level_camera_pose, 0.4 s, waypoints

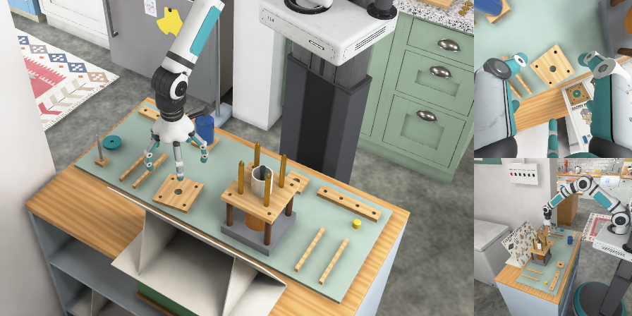R -147 1163 1157, 0 100 1, -39 1 -92, 133, tips 0 -75 147, 71 -23 147, 44 60 147, -44 60 147, -71 -23 147. Base. Camera 1333, 1 71 70, 100 -2 0
R463791539500600501461501408133t500500500i500500500m500500500r500500500l500500500 B500500500

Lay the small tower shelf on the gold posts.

R463820539500600500460500408141t500496500i504499500m503503500r498503500l496498500
